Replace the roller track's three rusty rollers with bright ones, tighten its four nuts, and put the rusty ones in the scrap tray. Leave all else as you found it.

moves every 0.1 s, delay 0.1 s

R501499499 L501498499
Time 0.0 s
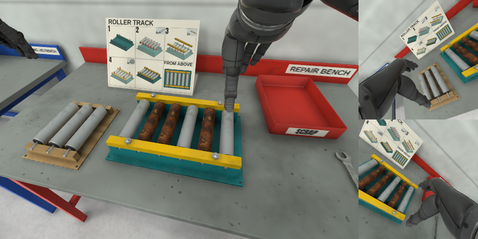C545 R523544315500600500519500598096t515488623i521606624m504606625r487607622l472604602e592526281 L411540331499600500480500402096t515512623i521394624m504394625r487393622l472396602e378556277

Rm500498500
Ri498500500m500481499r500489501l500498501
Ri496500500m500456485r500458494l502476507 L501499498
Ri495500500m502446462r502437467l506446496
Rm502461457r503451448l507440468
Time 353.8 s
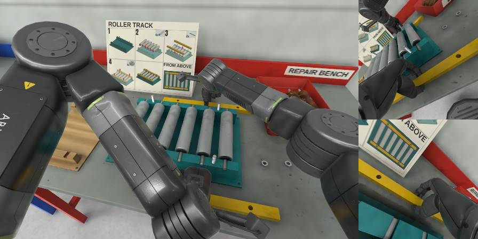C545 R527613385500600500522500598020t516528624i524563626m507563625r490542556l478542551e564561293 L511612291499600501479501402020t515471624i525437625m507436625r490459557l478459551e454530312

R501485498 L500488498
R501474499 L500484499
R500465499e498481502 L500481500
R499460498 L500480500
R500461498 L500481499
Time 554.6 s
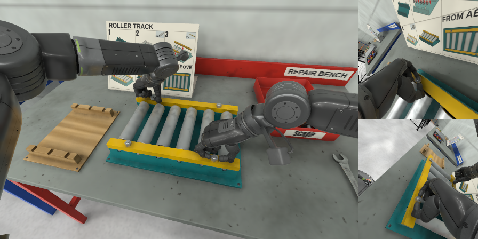C545 R523599310500600500403500522008t518530607i518562608m506544574r490540566l479539559e614543270 L474599376500600499573500432008t518470607i518438608m506457574r490460566l479461560e433528311

Rt500503500 Lt500497500
Rt500503500i500501500 Lt500496500i500499500
R500499499t500500499i500498500 Lt500500499i500503499
Rt500501498i501495498m500500498r500500498l500500499 Lt500499498i501506498m500500498r500499498l500500498
Rt500503497i501492497m500500497r500500497l500500497 Lt500497497i501508497m500500497r500500497
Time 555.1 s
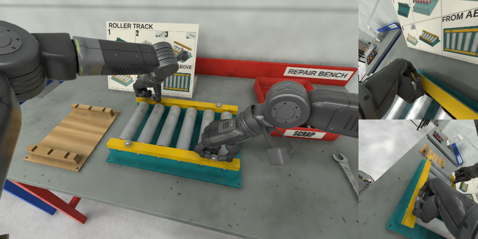C545 R523599310500600500403500522006t518532606i518562608m506544574r490540566l479539559e614543270 L474599376500600499573500432006t517468607i518438608m506457574r490460566l479461560e433528311

R500499499500502500500t500504498m500500497r500500497l501500497 L500499499500502500500t500496498m500500497r500500497l501500497
R501499499500510500500t501505498m500500497r500500497 L500498499500511500500t501494498m500500497r500500497
R502499499500520500500m500500497r500500497l501501498 L500498499500520500500m500500497r500500497l501500498
R502499498500526500500m500500497r500500497l500500498 L500498499501525499500i501507497m500500497r500500497l500500498
R501499498500526500500i501493497m500500497r500500497l500500498 L500499500501526499500m500500497r500500497l500500498
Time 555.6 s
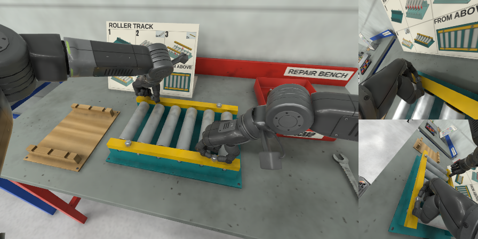C545 R523599310500600500407500536005t518533606i518561608m506544570r490540561l480539556e615540269 L473599376499600499562500422005t518467606i518439608m506457569r490460562l479460556e429528310

R501500498500527500500m500500497r500501497l500500498 L500499500500527500500m500500497l500500498
R502500498500527500500 L500499499500527500500m500500497r500499497l500499498e479501493
R502500498500526500500m500500497r500501498l500501498 L500499499500526500500
R501500498500526500500 L501499500500526500500m500499498l500499498
R501500498500527500500 L501499500500526500500
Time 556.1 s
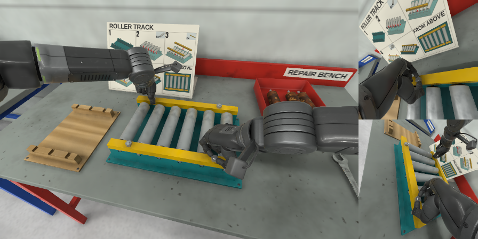C544 R523599311499600500437500578005t518533606i518561608m506544565r490541557l479540552e614535269 L473599377500600499514499401005t518467606i518440608m506457564r490459557l479459552e417529306

R501500498500526500500m500501498r499501499l500501499 L501499500501526500500m500499499r500499499l500499499
R501500498500526500500 L501499500501525500500e486506495
R501500498500526499500 L501499500500526500500
R501500498500526499500t499504498r500502499l500501500 L501498500500526500500r499498499
R501500498500526500500e478494514 L501498500500526500500
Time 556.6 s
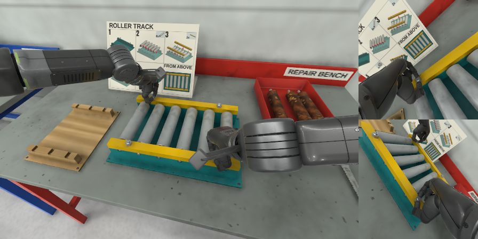C544 R523599310500600500480500598005t518533606i518561608m506545562r490542556l478541551e607534274 L473599378499600500468499405005t518468606i518440608m506455563r490458556l478458551e409532303

R501500498500526500500 L501498500500526500500
R502500498500526500500 L501499500501527500500
R502501498500526500500 L502500500501527500500
R501501498499527500500e475498514 L502499500500526500500
R501501498499527500500 L502499499500526500500e505517506
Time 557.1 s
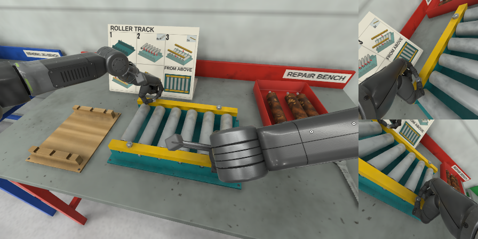C544 R523600311499600501527499596005t518533606i518561608m506545562r490543556l478542551e596534282 L473600379500600500428500431005t518468607i518440608m506455563r490457556l478458551e406541304

R501500498499526500500 L501499499500527500500
R501500497500526500500 L502499499500527500500
R501500497500524500500 L502499498501525500500
R501500498500516500500 L501499498501516500500
hold
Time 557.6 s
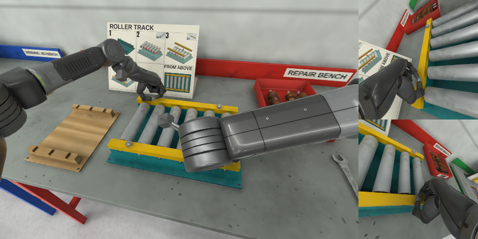C544 R523600310500600501564500577005t518533606i518561608m506545562r490543556l478542551e584533287 L474600379500600500406501466005t518468607i518440608m506455563r490457556l478458551e411548307

L501499498500501501500
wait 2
Rt500502499i501496498 Lt500497499i501503499
Rt500500501i500499500 Lt501500500i500501500
Rt500499500i500501500 Lt500501500i500499500
Rt500498500i500502500 Lt500502500i500498500
Rt500497500i500503500 Lt500503500i500498500
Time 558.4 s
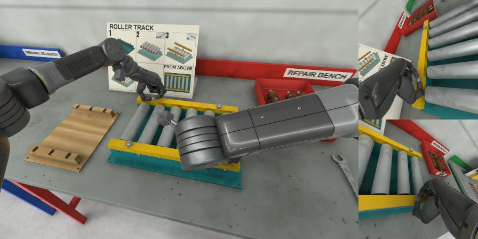C544 R523600310500600501568500573007t518532606i518561608m506545562r490543556l478542551e583533288 L474600379500600501404500471007t518469607i518439608m506455563r490457556l478458551e411549308

Rt499497500i499503500 Lt500503500i500497500
Rt499493500i498509500m500499504r500498504l501498502 Lt499507501i498491500m500501504r500502504l501502502
Rt499495500i498509500m500498507l500499503 Lt499505500i498490499m500501507r500501503l501503503
Ri499508500m500499509r500498507l501498505 Li499492499m500501507r500502507l500502505
Ri500502500r500500504l500499504 Li499497500m500500506
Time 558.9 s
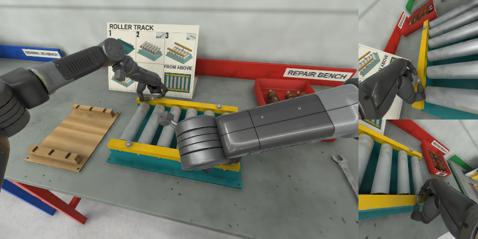C544 R523600310500600500568500573018t517524606i517571607m506543568r490541559l478541554e583533288 L473600379500600501404500471018t517476607i517429607m506457569r490458559l479461554e411549308

R501498499500491500500i500498500m500500504r500500504 L500498499500491500500i500502501m500500504r500500504l500500502
R501498499500475500500l500500502 L499498499500475500500t499500500r500500502l501500502e487487492
R501498499500464500500m500500502r500500502 L499499498500464500500t500498499i500501500r500500502l501500503
R501498499500462500500l500500502 L500499497500462500500t500499500i500501500m500500501l500500502
R502499500500462500500r500499501 L501499497500462500500r500500501l500500502e497474494
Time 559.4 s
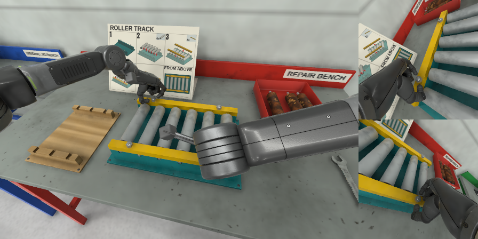C544 R523600311500600500537500593018t517524606i517570607m506543574r490541565l478539558e590533285 L473600379500600500421500439017t517475606i517430607m506457574r490459565l479461559e407545305

R502499501500463501500r500499501e535503480 L501499499500463500500t500501500l500500501
R501499501500464501500l501500501 L501499498500464500500e507484500
R501498500501462501500 L501497498500462500500
R500499499501460501500 L500498498500459500500
R500499500500459501500 L501498499500458500500
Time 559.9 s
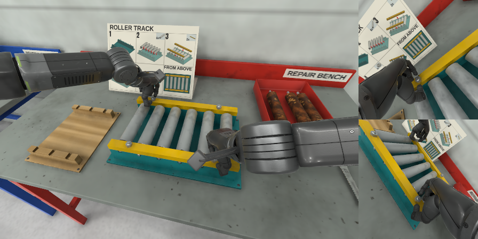C544 R524600311500600500470500595018t517524606i517570607m506543574r490540566l479539560e607535275 L473600378500600499477499403017t517476606i517431608m506457574r490459566l479461560e408534304

R500499501500459501500e518502484 L501498498500458500500
R500499499500461501500 L501498498500461500500
R499499498500463501500i500497499 L501498497500462501500e533495511
R497498497500463501500i501496499e503517501 L501497497500463501500
R495498495500462500500i501495499e500530507 L500497497500463500500
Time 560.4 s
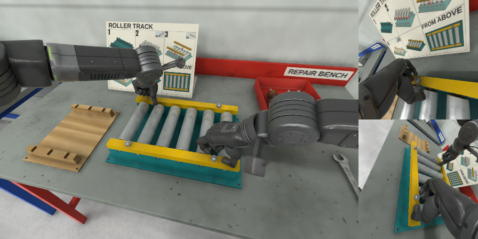C545 R524599311500600500419500559019t517524606i516573609m506543574r490540566l479539560e615536267 L473599376500600500540500408017t517476606i517431608m506457574r490459566l479461560e421530308

R494498493499469501500i501495498 L500498497500470500500
R494499490498483501500i501494497 L500499497500485500500
hold
Ri501494497
L499497497500500500500
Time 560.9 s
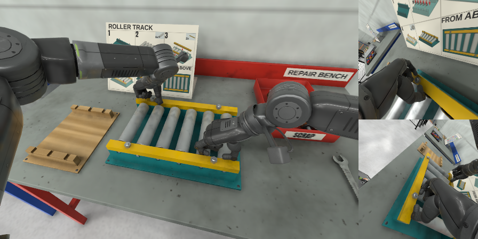C545 R524600312499600501403499524018t517524606i516571609m506543574r490540566l479539560e615545268 L474600375500600500573500432017t517476606i517431607m506457574r490459566l479461560e431530310

Ri501494496
hold
Ri502493495
hold
L499498497
R494499486499497500500i502492494 L499498496
hold
R495498486
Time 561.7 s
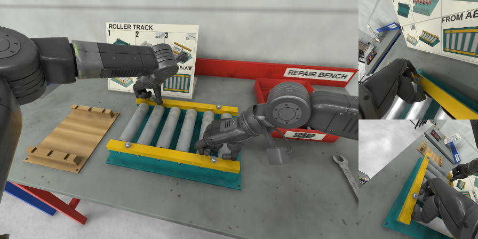C545 R524600313499600502403499525018t517524606i517571609m506543574r490540566l479539560e615545268 L474600375500600500573500432017t517476606i517431608m506457574r490459566l479461560e431530310

R495498486
Ri502492494
R493497482
R492497479t501502500i502492496 L499498498t500497500i500503500
Rt501504500i501493498 Lt501495500i501505500
Ri501494499
Rt500503500i501493498 Li500505500
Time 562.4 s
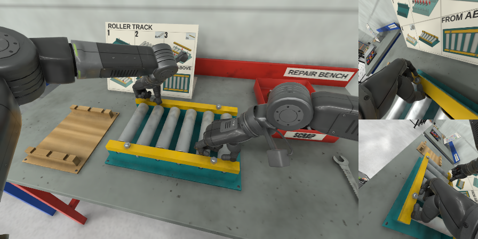C545 R524599312499600502403499526016t517526606i516571609m506543574r490540566l479539560e615544267 L473600375500600499573500432014t517473606i517433607m506457574r490459566l479461560e430530309

R491499480i502491497 Lt500498500i500505500
Lt500498500i501505500
Rt500496500i502490496 Lt500497500i500499500
Ri502490496 Lt500497500i500499500
Lt499500500i500501500
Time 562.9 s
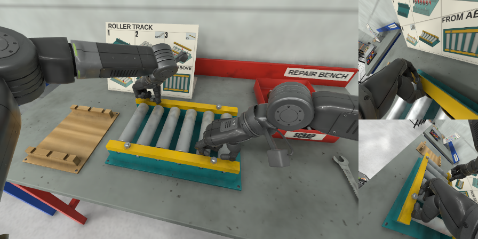C545 R524599312499600502404499526014t517528606i516570611m506543574r490540566l479539560e615544267 L473600375500600499573500432007t518469606i518439608m506457574r490459566l479461560e430530309

Ri502489496 Lt500499499i500504499m500500499l500500499
Lt501497498i501506498m500500497r500500497l501500497
Ri502489496 Lt501495497i501507497
Ri502488495 Lm500500497r500500497l501499497
Ri502488495 Lt500494498i501507497m500500497r500500497l501500497
Ri502488495 Lm500500497l500500498
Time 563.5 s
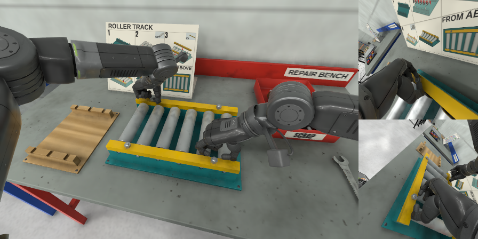C545 R524599312499600503403498526016t517525606i516569613m506543574r490540566l479539560e615544267 L473600375500600499573500432005t518468606i518440608m507457570r490459562l479461556e430530309

Ri503487495 Lm500500497r500500497l500500498
Lm500500497l500500498
Ri503487495 Lm500500497r500499497l500499498
Ri503486495
Lm500499497r500499498l500499499
Ri503485494
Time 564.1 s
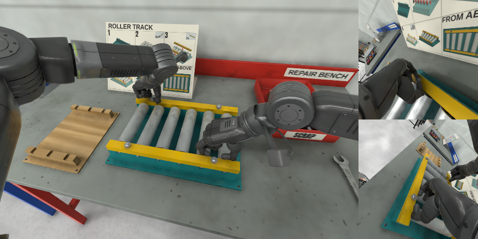C545 R524598312499600503403498526016t517525606i516568614m506543574r490540566l479539560e615544267 L473600375500600499573500432005t518468606i518440608m507457565r490459558l479460552e430530309

Ri503485494
Ri503484494 Lm500499499r500499499l500499499
hold
Rt500502500i503488493
Rt500505499i503485491m500500498r500500499l500500498
Rt500507498i504482489m500500497r500500497
R495503479496496499500m500500497l500500497
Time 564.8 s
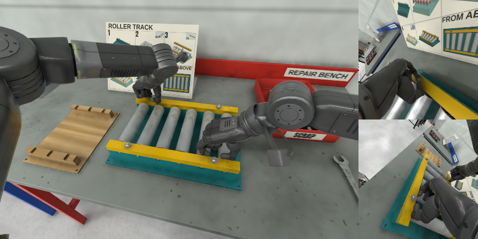C545 R523598312499600503403498526014t517526606i516567615m506543574r490540566l479539560e615544267 L473600375500600499573500432006t518468606i518440608m507455562r490458556l478458551e431530309

Rm500500497r500500497
Rm500500497r500500497l501500498
Rt500501500i504481489m500500497r500500497l501501498
Rm500500497r500500497l500501498
Rt500501500m500500497r500500497l500500498
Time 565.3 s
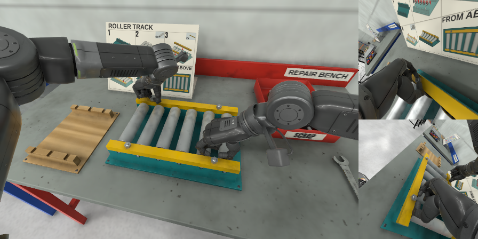C545 R523598312499600503403498526007t517533604i516566614m507543569r490540561l479540555e615544267 L473600375500600499573499432006t518468606i518440608m507455562r490458556l478458551e431530309

Ri504480490m500500497r500501497l500500498
Rm500500497l500501498
Rt500501500i504480489m500501498l500501498
Rm500501498r499501499
Ri504480489m500501499l500501499
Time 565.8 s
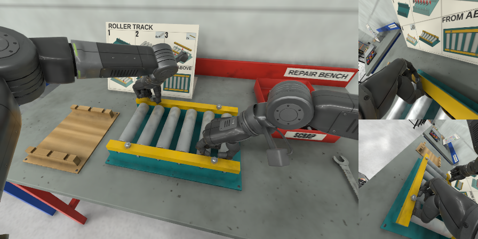C545 R523598312499600503403498526006t517534604i516566614m507544563r490541557l479541552e615544267 L473600375500600499573499432006t518468606i518440608m507455562r490458556l478458551e431530309

Rm500501499r500501499
Rt500501500r500502499
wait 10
R496503479496497499500 L500498497500501500500
R496503479496503499500 L500498497500507500500
R496503478496510499500i504480489 L500498497500514500500
R497503479497514500500 L499498497501518500500
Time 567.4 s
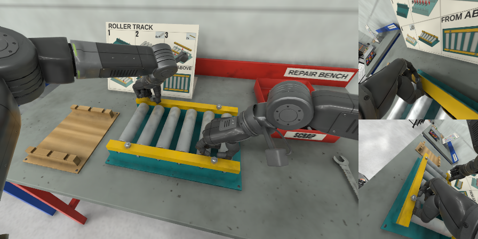C545 R523598312499600503404498527006t517535604i516565614m507545563r490543556l478542551e615543267 L473600375500600499572499431005t518468606i518440608m507455562r490458556l478458551e430530309

R497503480497514500500e500491498 L499498497501518500500
R497503481497515500500 L499498497500518500500
R497503482497515500500 L500498498500518500500
R497504483497516500500 L500498498500519500500e488501496
R497504484497516499500i505478488 L500498498501519500500
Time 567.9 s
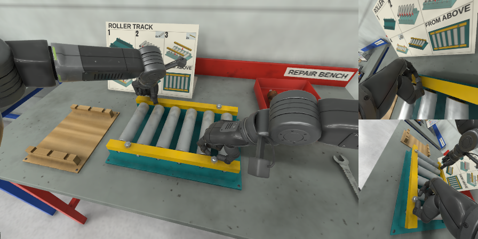C545 R523598311499600503416498554006t517535604i516566615m507545563r490543556l478542551e616538266 L473599375500600499547499412005t518467606i518440608m507455562r490458556l479458551e421530307

R498504485497516499500 L500498498501518500500
R498504486497516500500t501501500 L500498498500518500500
R495504483497515501500 L500498498500518500500
R494504482497515500500 L500498498501518499500
R494504482497515500500e490498510 L500498498501519499500
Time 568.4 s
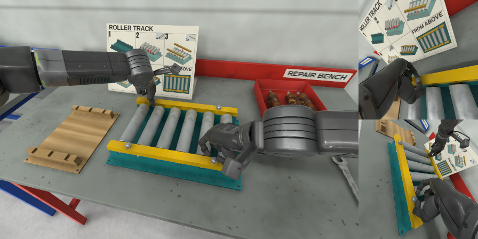C544 R524599312499600503441498581006t517535605i525567615m507545563r490543556l478542551e614538268 L473600376499600499513499401005t519468606i518440608m507455562r490458556l479458551e414532305

R495503484497514500500t501501499 L500498498500518500500e492504497
R495503485497510500500 L500498498500513500500
R495503485498505500500 L500497498500509500500t499494498i501507497r499499499
R496503486498503500500 L500497498501507500500
R496503486498503500500i495478488 L500498498501506500500
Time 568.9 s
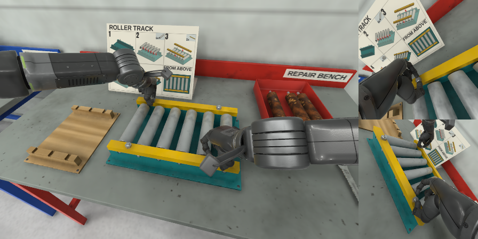C544 R524599311500600502464498593007t517534605i526567615m507545563r490543556l478542551e610536271 L473600377499600500487500401005t519467606i518440608m507455562r490457556l478458551e409533303

R500498498500498500500 L500498498500498500500
hold
Rt500503499i500482490
hold
hold
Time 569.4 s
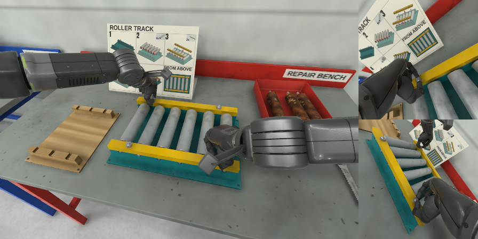C544 R523598312499600503464497593003t518533605i520556610m507545563r490543556l478542551e610536272 L473600377499600500486500401004t519466607i518440609m507455562r489457555l479458551e410534304

hold
Ri502489494
R501499499500500500500 L501499499
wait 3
Rt500501498i502493496 Lt499496498i501505497
Rt500501500i500499500 Lt500499500i500501500
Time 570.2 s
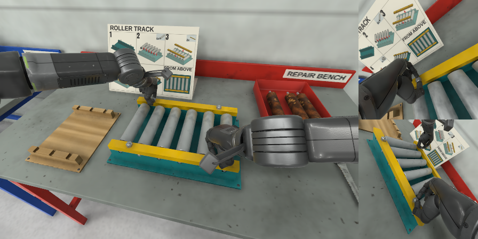C544 R524598312499600503463497593002t518534606i518556611m507545562r490543556l478542551e610536272 L473600378499600500486500401004t519467607i518440609m507455562r489457555l479458551e410534305

Rt500499500i500501500 Lt500501500i500499500
Rt499498500i499502500 Lt500502500i500498500
Rt500497500i500503500 Lt500503500i500497500
R500499499t500497500i500503500 L500498499t500503500i499496500
Rt500493500i499509498m500499505r500498504l500498503 Lt499507500i499491500m500501503r500501503l500501502
Rt499490501i499512497m500499506r500499505l500497505 Li499491499m500502507r501503506l500501504
Rt499493502i499509498m500500506r500499505l500498506 Li500495499m500502507r501503506l500501505
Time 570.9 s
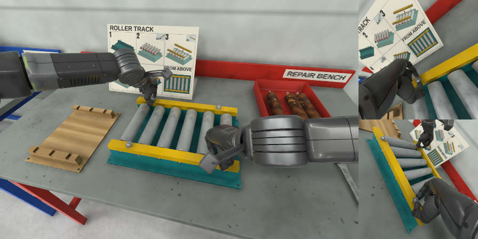C544 R524598312499600502463498593009t518529606i518561610m507545564r490543557l479541552e610536273 L473600378499600500486500401012t519471607i517435608m507455563r489457556l479459551e410534305

Rt499498500m500500506r500499505l500499505 Lt499502500i500499500m500500507r500501506l500501505
Rt500502500m500499505r500499505 Li500501500m500500505r500500505l500501504
Ri500500499m500499504r500499504 Ll500501503
Rt500501500l500500501
hold
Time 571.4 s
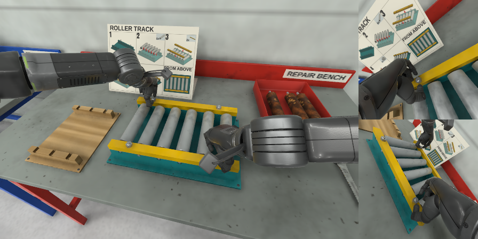C544 R524598312499600502463498593018t517524607i517570608m507543574r490541566l479539559e610536273 L473600378499600500486500401018t517476607i517430608m507457573r490460566l479461559e410534305

hold
Lm500500501
hold
L501499499
hold
L501499500
hold
L501499499
Re501505502 Le499506501
R501499498 L500493498
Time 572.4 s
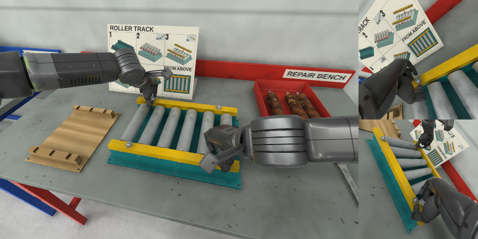C544 R524598312499600502463497593018t517524606i517570607m507543574r490540566l479539559e610536272 L473600378499600500486500401018t517476607i517430608m507457574r490460566l479461559e410534305

R502499497500501500500 L499486499
R501496497501503500500 L501476500
R500500496500504500500 L500481497
R500501497500505500500 L491482495
R500501498500506500500 L480482492500501500500
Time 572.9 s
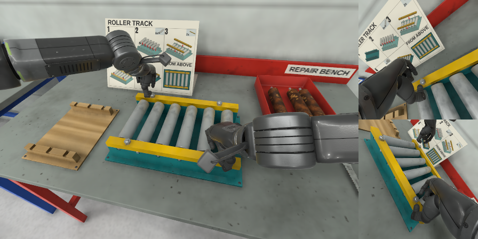C545 R523595310499600503467497595018t517524606i517570607m507543574r490540566l479539559e610534272 L472590376499600500486500401018t517476607i517430608m507457574r490460566l479461559e409530303

R499501497500506500500 L472481490500502500500
R499501497500505500500 L470480489500503500500e476496482
R500500498500503500500 L471481489500503500500
R501500499500502500500 L471481489500503500500
L467484487
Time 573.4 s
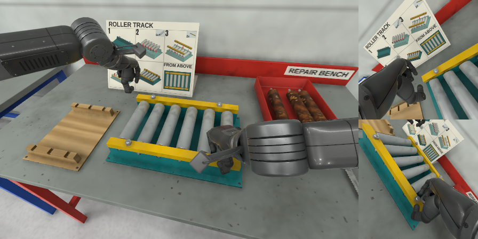C545 R523597309500600503476497597018t517524606i517570607m507543574r490540566l479539559e608535274 L458581372500600500482500402018t517476607i517430608m507457574r490460566l479461559e398529295

L462486486
L458489483
L457491482
L458491482e476511472
L459490483
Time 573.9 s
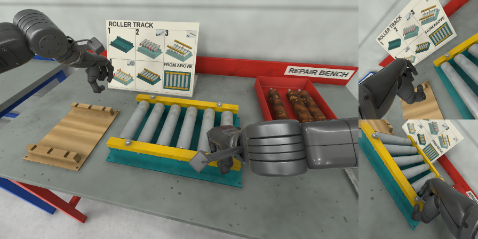C545 R523597310500600502476497597018t517524606i517570607m507543574r490540566l479539559e608535274 L437576364500600500481500402018t517476607i517430608m507457574r490460566l479461559e384534282

L460490484
L461490485
R501499499 L473493489
L489496495
hold
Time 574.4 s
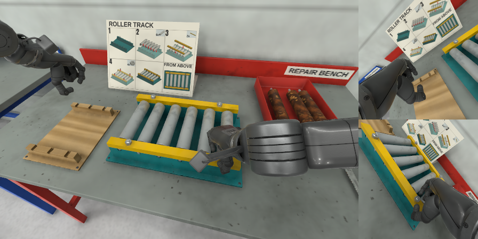C545 R524597310500600503476497597018t517524606i517570607m507543574r490540566l479539559e608535274 L419572357500600500481500402018t517476607i517430608m507457574r490460566l479461559e375541269

hold
hold
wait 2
R501499498
R501499498
hold
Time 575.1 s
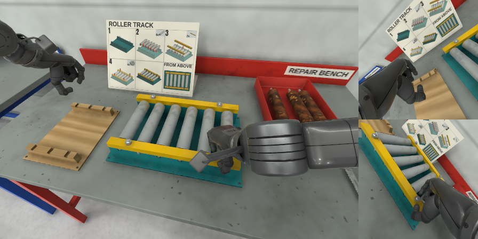C545 R524597309500600502476497597018t517524606i517570607m507543574r490540566l479539559e608535274 L419572357499600500481500402018t517476607i517430608m507457574r490460566l479461559e374541269

hold
R500500500500501500500
R500501502t500502500i500498500
R500501501500501500500t501504500i501495501
R500500500
Rt500503500i500495500
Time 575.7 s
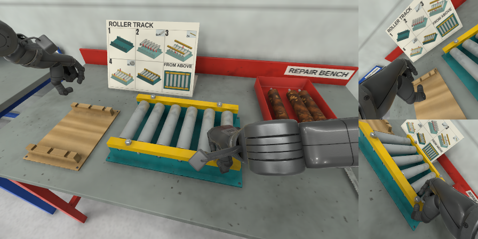C545 R524598310500600502477498597016t517525607i517569607m507543574r490540566l479539559e608535274 L419572357499600500481500402018t517476607i517430608m507457574r490460566l479461559e374541269

Rt500502500i500495500
Rt500502500i501495500
Rt500502500i501495500
Rt500503500
Rt500503500i500500499
